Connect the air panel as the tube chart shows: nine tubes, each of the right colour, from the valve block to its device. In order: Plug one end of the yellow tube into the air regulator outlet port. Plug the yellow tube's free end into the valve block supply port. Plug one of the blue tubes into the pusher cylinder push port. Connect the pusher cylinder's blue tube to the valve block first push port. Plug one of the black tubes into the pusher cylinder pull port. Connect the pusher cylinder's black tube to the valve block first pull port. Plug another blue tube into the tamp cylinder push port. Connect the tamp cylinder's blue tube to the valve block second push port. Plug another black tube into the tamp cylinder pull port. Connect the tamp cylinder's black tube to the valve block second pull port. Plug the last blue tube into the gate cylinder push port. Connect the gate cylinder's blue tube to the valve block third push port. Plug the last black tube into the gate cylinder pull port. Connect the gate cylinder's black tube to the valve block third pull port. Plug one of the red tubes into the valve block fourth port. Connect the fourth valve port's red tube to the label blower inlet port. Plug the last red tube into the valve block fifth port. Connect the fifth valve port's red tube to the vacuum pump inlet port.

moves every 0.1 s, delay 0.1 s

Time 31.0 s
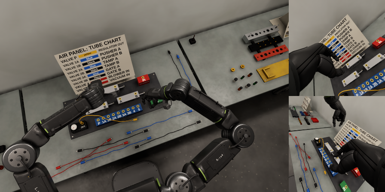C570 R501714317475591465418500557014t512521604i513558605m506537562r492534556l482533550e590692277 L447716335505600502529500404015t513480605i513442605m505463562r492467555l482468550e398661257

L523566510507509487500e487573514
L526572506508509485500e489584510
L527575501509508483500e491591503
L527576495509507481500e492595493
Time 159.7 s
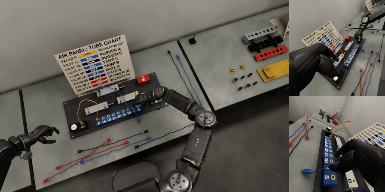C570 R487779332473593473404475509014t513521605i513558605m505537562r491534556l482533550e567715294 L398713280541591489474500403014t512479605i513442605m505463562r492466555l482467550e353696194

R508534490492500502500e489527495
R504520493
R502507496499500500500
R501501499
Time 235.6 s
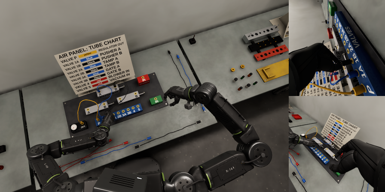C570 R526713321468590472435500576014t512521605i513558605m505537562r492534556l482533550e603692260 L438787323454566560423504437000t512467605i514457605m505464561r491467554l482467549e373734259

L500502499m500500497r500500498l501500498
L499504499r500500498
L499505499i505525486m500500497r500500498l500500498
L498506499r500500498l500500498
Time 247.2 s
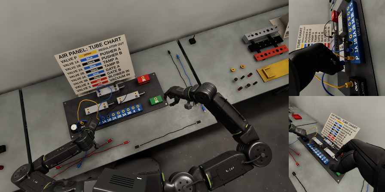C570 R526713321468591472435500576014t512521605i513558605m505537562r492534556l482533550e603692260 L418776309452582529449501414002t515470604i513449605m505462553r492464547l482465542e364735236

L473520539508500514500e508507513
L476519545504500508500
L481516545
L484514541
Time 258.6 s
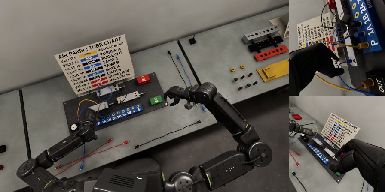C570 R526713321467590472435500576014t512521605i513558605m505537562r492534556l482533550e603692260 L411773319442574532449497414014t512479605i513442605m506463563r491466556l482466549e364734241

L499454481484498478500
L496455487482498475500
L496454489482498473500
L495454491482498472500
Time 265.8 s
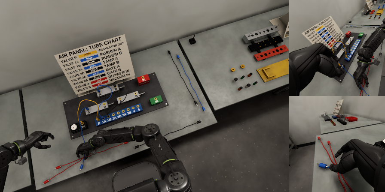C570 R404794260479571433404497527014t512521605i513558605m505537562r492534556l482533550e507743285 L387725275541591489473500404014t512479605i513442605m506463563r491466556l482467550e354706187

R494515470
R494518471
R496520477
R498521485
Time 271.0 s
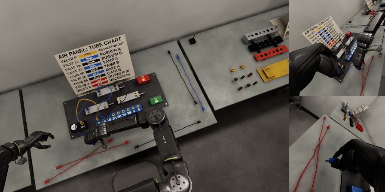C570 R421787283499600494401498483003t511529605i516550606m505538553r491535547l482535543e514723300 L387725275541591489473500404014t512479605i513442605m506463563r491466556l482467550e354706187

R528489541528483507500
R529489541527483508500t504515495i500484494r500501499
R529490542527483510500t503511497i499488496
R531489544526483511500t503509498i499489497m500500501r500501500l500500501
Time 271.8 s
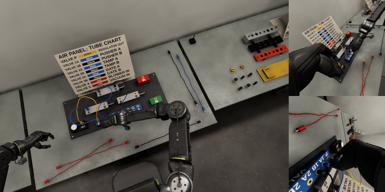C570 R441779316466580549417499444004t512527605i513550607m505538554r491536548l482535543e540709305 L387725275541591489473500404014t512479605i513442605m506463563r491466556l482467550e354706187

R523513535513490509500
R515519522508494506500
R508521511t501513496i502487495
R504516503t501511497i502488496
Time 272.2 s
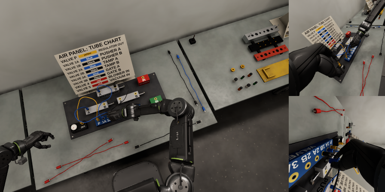C570 R446783326455571554423500436004t512527605i513550607m505538554r491536548l482535543e539703306 L387725275541591489473500404014t512479605i513442605m506463563r491466556l482467550e354706187

hold
hold
Rr500500501
hold
hold
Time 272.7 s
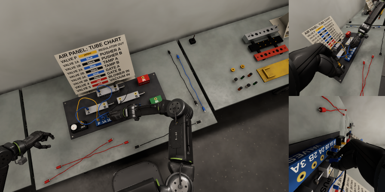C570 R447787326455571554423500436004t512527605i513550606m505538554r491536549l482535544e538705306 L387725275541591489473500404014t512479605i513442605m506463563r491466556l482467550e354706187

R501501499497500502500
R501503499494500504500
R501504500491500506500
R502505500490500506500e488498501
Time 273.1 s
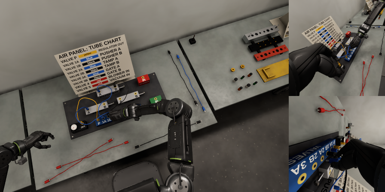C570 R447788326452572551423494436004t512527605i513550606m505538554r491536549l482535544e535704306 L387725275540591489473500404014t512479605i513442605m506463563r491466556l482467550e354706187

R502505499e493504500
R502506498496500502500e498508499
R501506499e501509498
R501505499
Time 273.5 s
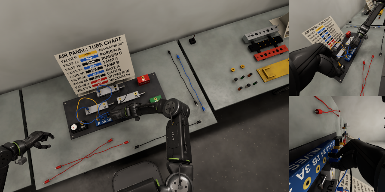C570 R447790326450573546424487437004t512527605i513550606m505538554r491536549l482535544e534705306 L387725275541591489473500404014t512479605i513442605m506463563r491466556l482467550e354705187

R501504499
R501504499
hold
hold
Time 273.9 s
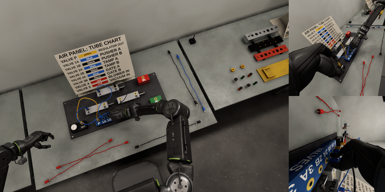C570 R447791326450573546424487437004t511527605i513550606m505538554r491536549l482535544e534707306 L387725275541591489473500404014t512479605i513442605m506463563r491466556l482467550e354705187

Rt503513496i502487496
Rt503515496i502485495r500500499
Rt504516495i503484494m500500499
Rt504517494i503482493r500500498l500500499
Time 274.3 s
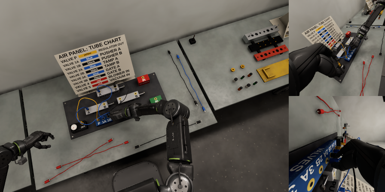C570 R446791326450573546424487437003t510528605i513550607m505538554r491536549l482535544e534707306 L387725275541591489473500404014t512479605i513442605m506463563r491466556l482467550e354705187

R502501500t504519493i504480492
R503502500m500500499
R503503500
R502504500
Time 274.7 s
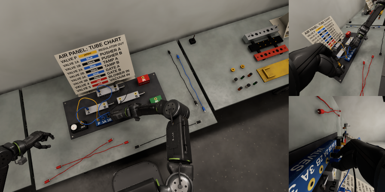C570 R447791326449573546424487437003t510528605i513550606m505538553r491536547l481535543e534707306 L387725275541591489473500404014t512479605i513442605m506463563r491466556l482467550e354705187

hold
R502503500
hold
hold
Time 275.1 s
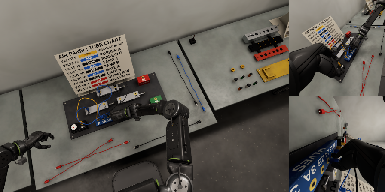C570 R447792326449573546424487437003t510528605i513550606m505538553r491536547l481535543e534708305 L387725275541591489473500404014t512479605i513442605m506463563r491466556l482467550e354705187

hold
R501500500
R501499500
Rt504513496i503487495m500500502r500500501l500500501
Rt503502499i501498498m500499503r500499503l501498504
Rt502495500i499506499m500499508r500498507l500499505
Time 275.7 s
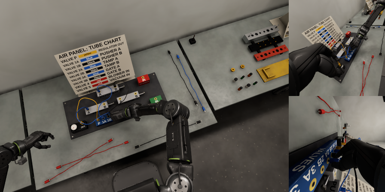C570 R447792326450573546424487437003t511528605i514550606m505538554r491536547l481535543e534708306 L387725275541591489473500404014t512479605i513442605m506463563r491466556l482467550e354705187

Rt502493500i498507499m500499505r500499504l501498506
Rt502493499r500500503
Rt501496500m500500502r500500502
Rt500499500i500501500
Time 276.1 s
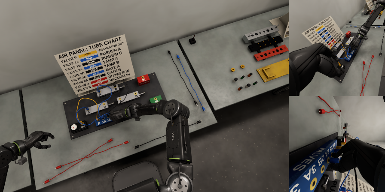C570 R447792326450573546423487437012t513522604i513557605m505537559r492534553l482533549e534708306 L387725275541591489473500404014t512479605i513442605m506463563r491466556l482467550e354705187

R501498499r500500502l500500501
R500494499502500499500i500499500m500500502
R499489499505500497500t500501500r500500501
R498486499507500496500
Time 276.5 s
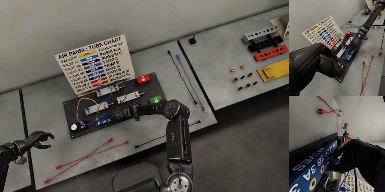C570 R447792326450573546423487437013t513521605i513557605m505537561r492534555l482533550e534707306 L387725275541591489473500404014t512479605i513442605m506463563r491466556l482467550e354705187

R499485499507500495500
R499489499505500497500
hold
hold
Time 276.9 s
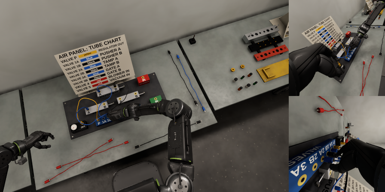C570 R446787326453572551423496436012t513522605i513557605m506536562r492534555l482533550e537705306 L387725275541591489473500404014t512479605i513442605m506463563r491466556l482467550e354705187

R501499499
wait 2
R502499498t500503499i500497499
Rt500510498i501490498m500500498r500500499l500500498
Rt500505500i501495500m499500500r500500501l501500500
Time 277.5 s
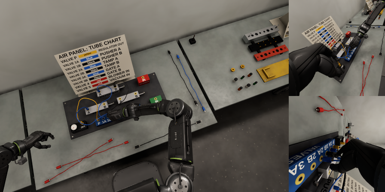C570 R446787326454572552423496436010t513523604i513555605m506536562r492534555l482533550e537705306 L387725275541591489473500404014t512479605i513442605m506463563r491466556l482467550e354705187

hold
R501499499t500501501i500499501m500500501r500500501l500500501
Rt500503500i500497500
Rt500504500i500496500
Rt500505500i500496500
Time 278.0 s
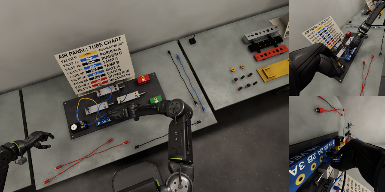C570 R446787326454572552423496436001t513529604i513549605m505536562r492534556l482532550e537705306 L387725275541591489473500404014t512479605i513442605m506463563r491466556l482467550e354705187

Rt500504500i500496500
Rt500504500i501495500
Rt500505500i501495500
Rt500506500i501494499
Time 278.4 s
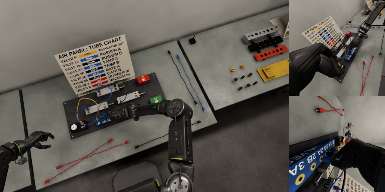C570 R446786326454572552423496436000t513532605i514546606m505536562r492534556l482532550e537705306 L387725275541591489473500404014t512479605i513442605m506463563r491466556l482467550e354705187

Rt500507499i501493498
Rt500508498i501494498
R501500500t501516494i503484494m500500499r500500498l501501498
Rt502525489i504475488m500500497l501500498
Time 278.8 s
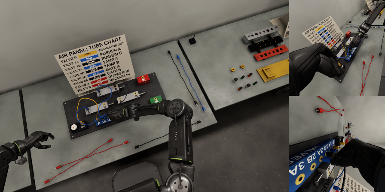C570 R446786326454572552423496436000t513533606i514546606m505536562r492534556l482533550e537705306 L387725275540591489473500404014t512479605i513442605m506463563r491466556l482467550e354705187

Rt503530485i505471485r500500497
Ri506472485m500500497l501500498
R501502500m500500497r500500498
R502505500r500500498l501500498
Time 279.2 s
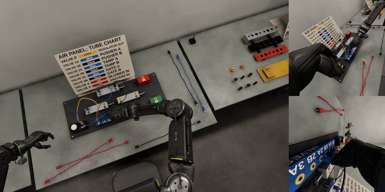C570 R446786326454572552423496436000t513534606i514545606m505537558r492534553l483533547e537705306 L387725275541591489473500404014t512479605i513442605m506463563r491466556l482467550e354705187

R502506500t503529486m500500497r500500498l500500498
R502507500r500500498l500500498
R502508501m500500497r500500498l500500498
R503508501r500500498l500500498
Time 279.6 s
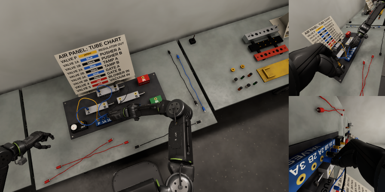C570 R446787326453571552423496436000t513534605i514545606m505537556r492534551l483533545e537706306 L387725275541591489473500404014t512479605i513442605m506463563r491466556l482467550e354705187

R503509501m500500498r500500498
R504510501m500501498r500501498l500501499
R503510501
R503510500
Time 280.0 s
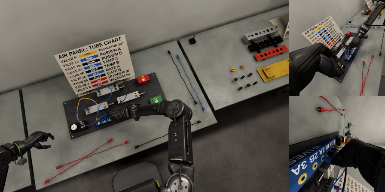C570 R447788326453571552423496436000t512534605i514545606m505537553r492534548l482534544e537707305 L387725275541591489473500404014t512479605i513442605m506463563r491466556l482467550e354706187

R502510500r499501499l500501499
hold
hold
Rr500501499l500501500
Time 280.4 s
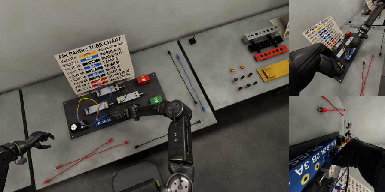C570 R447789326453571552423496436000t512534605i514545606m505538552r491535547l482535543e537707305 L387725275540591489473500404014t512479605i513442605m506463563r491466556l482467550e354706187

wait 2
R501501500
R500498499
R499497499t502521490i504479490m500500502r500500501l500500501
Rt501507496i501493496m500500505r500499505l501498504
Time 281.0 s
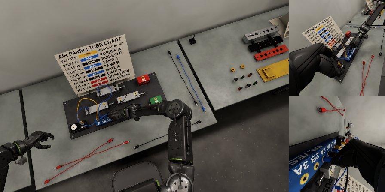C570 R447788326453572552423496436000t513534605i514545606m505538553r491536547l482535543e537706305 L387725275541591489473500404014t512479605i513442605m506463563r491466556l482467550e354706187

Rt500496499i500503499m500499509r500497506
Rt500495499i500504499r500498507l501498506
Rt500495500i500504500
Rt500496500
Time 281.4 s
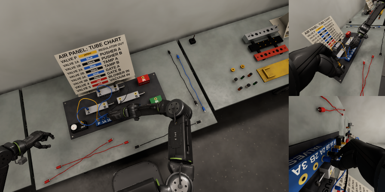C570 R446788326454572552423496436000t513530604i514549605m505537561r492533554l482533549e537706306 L387725275541591489473500404014t512479605i513442605m506463563r491466556l482467550e354705187

Rt500499500m500500501
R503498497t500497500i499503500
R509489491t500492500i499508500
R515478484499501499500
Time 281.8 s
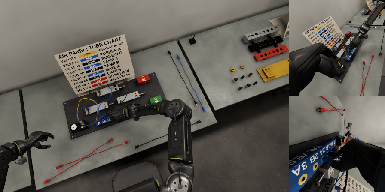C570 R446788326454572552423496436004t512527604i513551605m505537562r492534555l482533550e537706305 L387725275541591489473500404014t512479605i513442605m506463563r491466556l482467550e354705187

R518467479496507497500
R518461478491513493500t500498500
R517461480486520491500
R515464483483523490500
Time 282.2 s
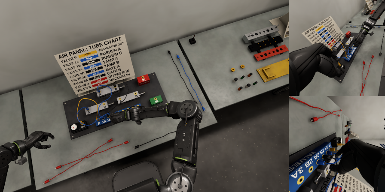C570 R453776319465579551416497447014t512520604i513558605m505537562r492534555l482533550e552705303 L387725275541591489473500404014t512479605i513442605m506463563r491466556l482467550e354705187

R517475483481525491500
R520485482480525492500
R524496481480525494500
R524502481479525495500
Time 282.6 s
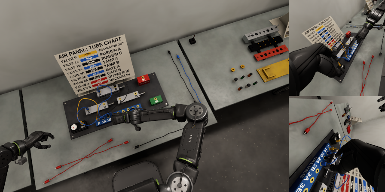C570 R458770314484590541405496470014t512520604i513558605m505537562r492534555l482533550e557707301 L387725275541591489473500404014t512479605i513442605m506463563r491466556l482467550e354705187

R524506482479525497500
R524507483478526498500
R523509484478525500500
R523510484478525501500
